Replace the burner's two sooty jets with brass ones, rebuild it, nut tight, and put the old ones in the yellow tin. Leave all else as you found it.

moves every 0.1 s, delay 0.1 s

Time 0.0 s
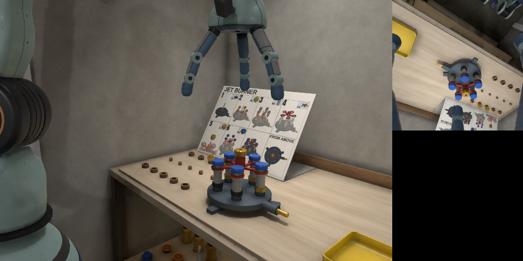C514 R514513375501600500436501577142t500418647i571541647m429541647e430430370

hold
R501503508
R502507520500498500500t500501500i499500500m501500500
R504513533500496500500t500510500i493496500m507496500
R505520542500495500500t500511504i486492505m514492505
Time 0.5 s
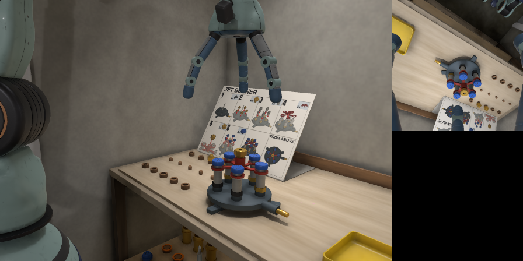C514 R515516383501600500434501575141t500422647i568539647m432539647e432430370

R505525548500494500500t500503500i497498500m503498500
R505527549501493500500t500507499i493496499m507496499
R505527547501494500500t500505497i496498497m504498497
R505528547501494500500t500507498i494497498m506497498
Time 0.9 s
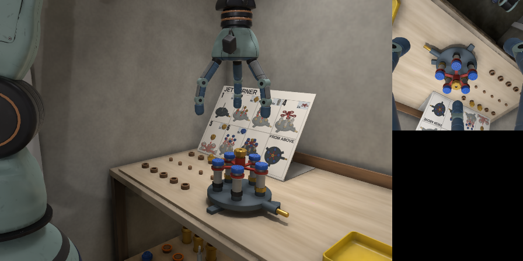C514 R517528404500600499427501568119t500432647i558534648m442534648e442433374

R505530547501493500500t500507499i492495499m508495499
R505530547501493500500t500508500i490494500m510494500
R505531547501493500500t500508500i490494500m510494500
R505531546501494500500t500507500i490494500m510494500
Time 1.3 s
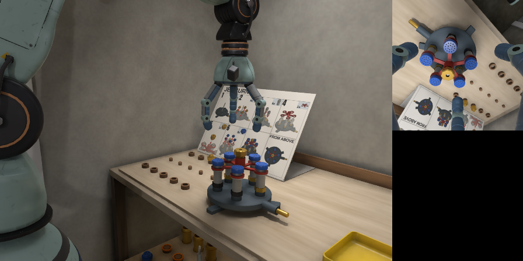C514 R519541424500600499420500560097t500441646i548528647m452528647e454438384

R505532545501494500500t500507500i490494500m510494500
R505532544501493500500t500507500i490494500m510494500
R505529539501494500500t500508500i490494500m510494500
R504526531501496499500t500508500i490494500m510494500
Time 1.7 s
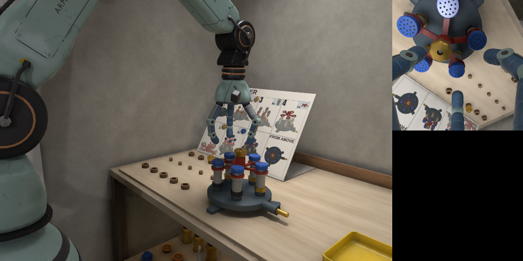C514 R521554444499600499415500553073t500450646i536521647m464521647e464447396

R502517519t500512500i490494500m510494500
R501507508t500512500i495497500m505497500
Rt500512500i496498500m504498500
Rt500504500i495497499m505497499
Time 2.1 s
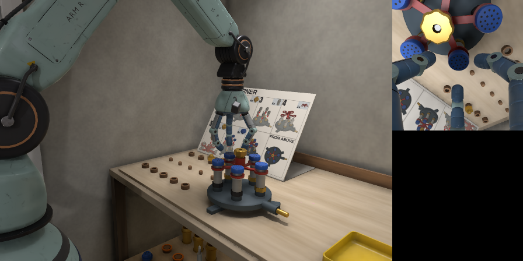C514 R521559449500600500414500551050t500464646i528516647m472516647e466450400

Rt500511497i482490493m518490493
Rt500504500i499500500m501500500
R499502500t500510497i490495496m510495496
R498510500t500499502i508505503m492505503
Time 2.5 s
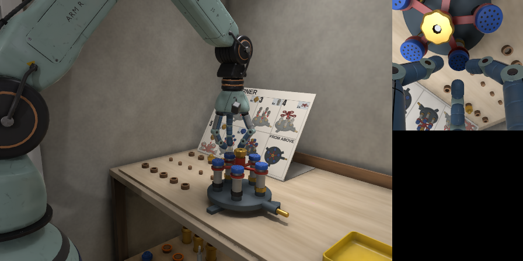C514 R521559449500600500414500551031t500473645i519511644m481511644e466450400

R497517501t500501501i504502502m496502502
R498520501t500499501i501500501m499500501
R499518501t500499501i502501501m498501501
R499511500t500503499i496497499m504497499
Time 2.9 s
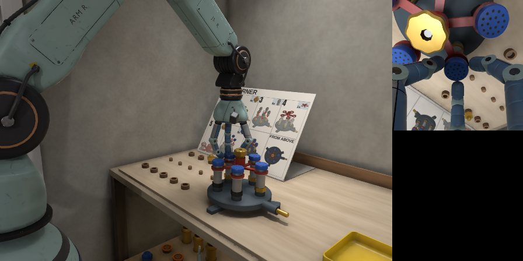C514 R520567449500600500414500551034t500473646i521512646m479512646e469453402

Rt500501501i502501501m498501501
hold
Rt500499500i498499501m502499501
hold
R500501500i496498500m504498500
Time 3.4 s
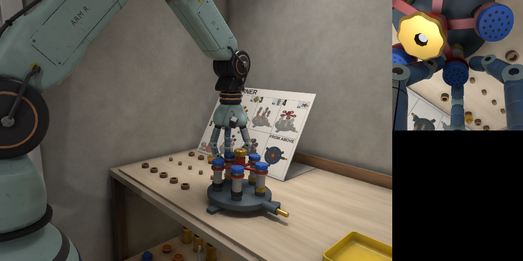C514 R520568449500600500414500551034t500473647i521512647m479512647e469453402

Ri495497500m505497500
Ri499500500
Ri499499499m501500499
Rt500504499i494496497m505497497
Rt500508498i489493495m509495495
Rt500505499i493496497m506497498
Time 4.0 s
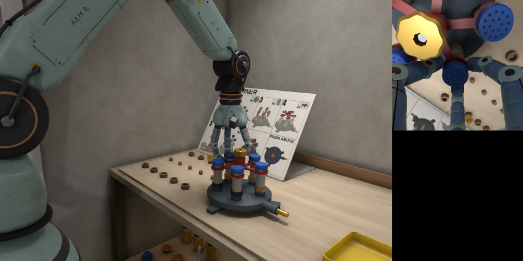C514 R520568449500600500414500551028t500474646i518510646m484509646e469453402

Rt500505498i491495496m507496497
Rt500504499i493496497m505497498
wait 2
R500491500
R498483502
R488485509t500505498i495496498m506496497
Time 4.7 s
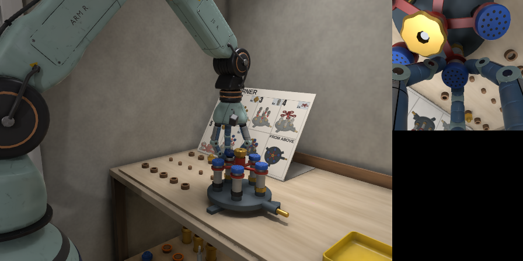C514 R520564449500600500414500551019t500476646i513508644m487507645e467451401

R477493518t500503499i498498499m503498499
R469501525t500503499i497498499m503498499
R463506529t500504499i496497499m504498499
R462510530t500505499i494497498m505497498
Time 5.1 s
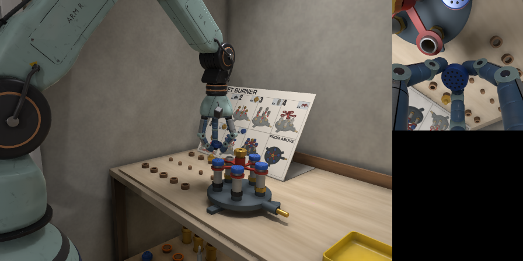C514 R507563459501600500414500551018t500477645i512507645m488507645e462450405

R462512529t500506498i493496497m507496497
R463513529i494496497m506496497
R463513529t500505498i495496497m505497497
R462515529
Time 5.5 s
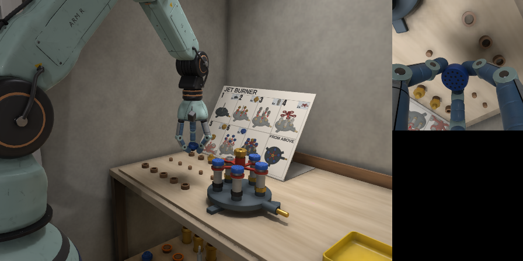C514 R490569472500600500414500551016t500478646i512507645m489506645e457453412

R463515528m505496497
R464516528500501501500m505497497
R463516529
R463517529i494496497m506496497
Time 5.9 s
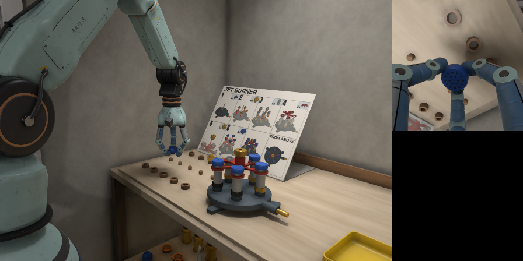C514 R474576485500600499415500552016t500478646i511506644m489506644e452458422

R464516528i495497497m505497497
R464517528t500506498i493496497m506496497
R466517527t500505498i495497497m505497497
R471515523t500504498i496497498m504497498
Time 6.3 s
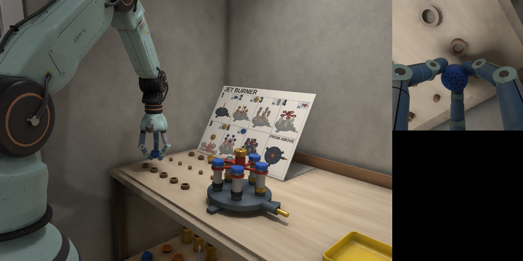C514 R458584497500600499415500552016t500478645i511506644m489506644e446466431

R478511517
R488506509
Rm505498498
R500500500
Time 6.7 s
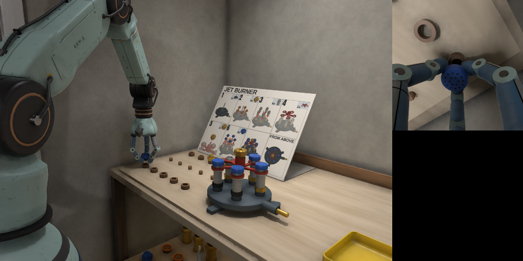C514 R452587502499600500415500552016t500478645i511506644m489506644e443469435

hold
R499500500499500499500
R498500499494500494500
R497501498490500490500
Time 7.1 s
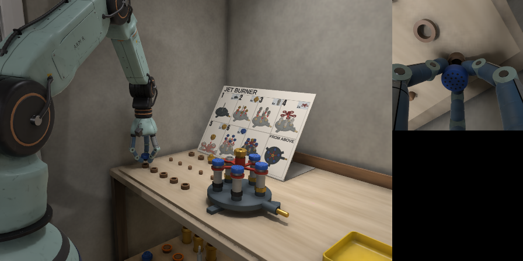C514 R451587501503600496415504552015t500478645i511506644m489506644e442470436

R498503499492500492500i495498497m505497497
R500504500i498500499m502499499
R501505499t500499501i500501501m500500501
R500505500
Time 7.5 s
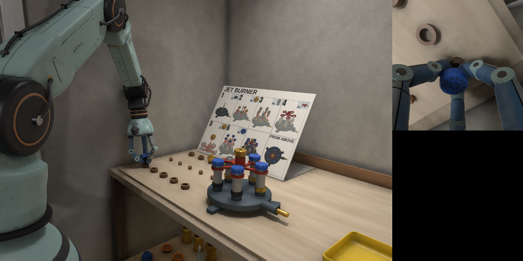C514 R451589501510599489415514552009t500481644i508504643m492504643e440474439

R500505500t500500501
R500507500t500502500i498500500m501500500
R500500500t500504499i496499499m503499499
hold
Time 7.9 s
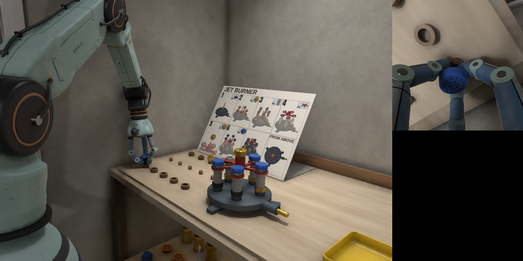C514 R451589501510599489415514552007t500482645i508504643m493503643e440474439

Rt500503499i496498499m504499499
Ri496498499
Rt500503499m504499498
Ri496498498
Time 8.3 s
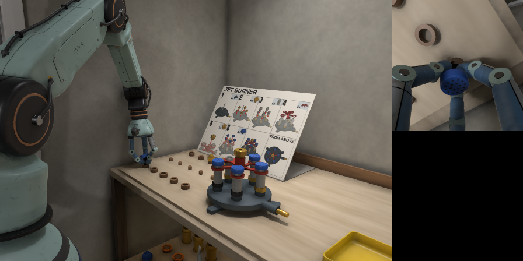C514 R451589501510599489415514552004t500484644i506503643m494503643e440474439

R500500500501500501500m505498498
R501498499504500503500t500502500i496498498
R502497499506500506500
R502497499507501507500t500502500i495499498
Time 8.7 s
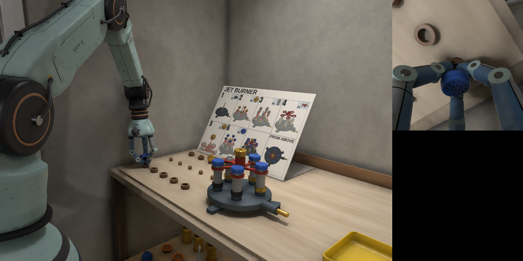C514 R451588501505600494415507552003t500485644i507502643m494502643e442471437

R501498499506501506500t500501500i497499499m503499499
R500499500504500503500t500500499i499500500m501500500
R500500500t500497500i502501500m498501500
hold
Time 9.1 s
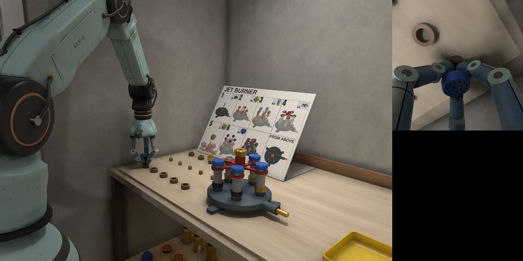C514 R451588501500600500415500553004t500485644i507503644m493502644e443469435

Rt500497500
Ri501501500m499501500
hold
hold
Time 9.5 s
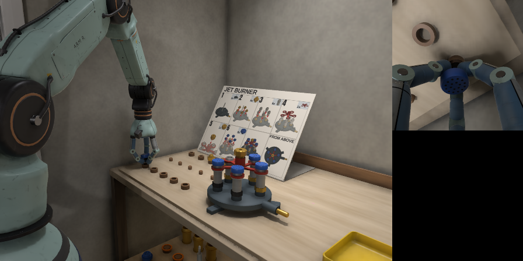C514 R451588501500600500415500553009t500482644i509504644m491503644e443469435

hold
R500501500t500498501i502501500m498501500
R499502501t500498501
Rt500499500
R499501500
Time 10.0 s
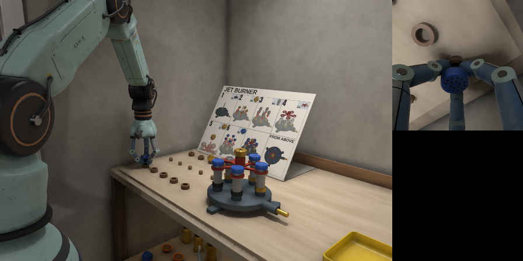C514 R451588501500600500415500553013t500480645i511505644m490504644e443470435

R500501500
hold
hold
Rt500497501i505503501m493504501
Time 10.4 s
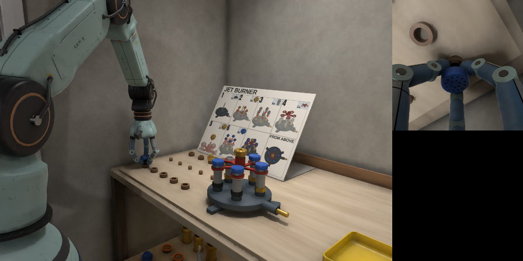C514 R451589501500600500415500553013t500480644i511505644m490505644e443470435

Rt500495502i509506502m490506502
Rt500494501i510507502m489508502
Rt500496501i506504501m495504501
Rt500496501i503503501m497503501
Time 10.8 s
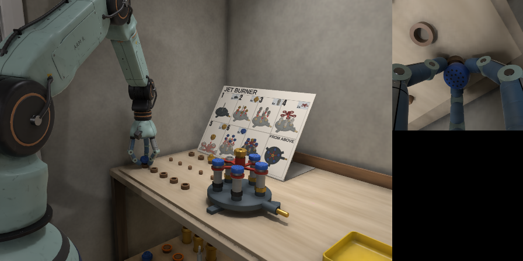C514 R451589501500600500415500553031t500475646i520511646m480511646e443470435

hold
hold
Rt500502500
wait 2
Rt500501500
Rt500496500i505502500m496502500
hold
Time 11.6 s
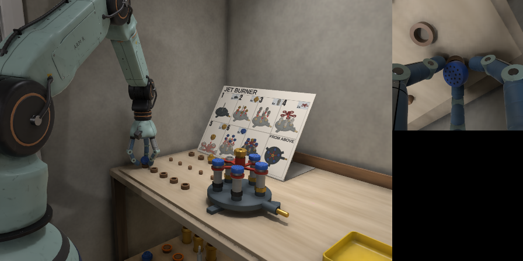C514 R451589501500600500415500553035t500474647i522513647m478513647e443470435

R500499500
R500498500m498501500
R500497500
R500492500
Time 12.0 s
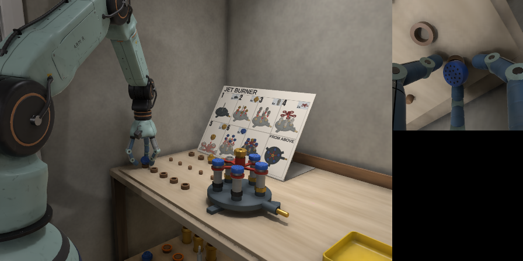C514 R451588501500600500415500553044t500470647i526515647m474515647e443469435

R500488500500501501500
R501489499502507504500
R502493499504513508500t500501500i499500500
R504496498505517511500
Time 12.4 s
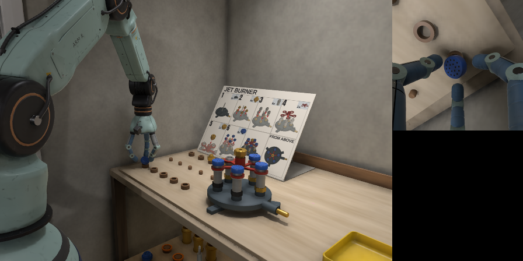C514 R451584501496600502419495559044t500470647i526515647m474515647e445466432

R505496498505520514500i498499500m501499500
R505497497504521515500i499500500
R505497497503521515500
R505498498502520516500i501500500
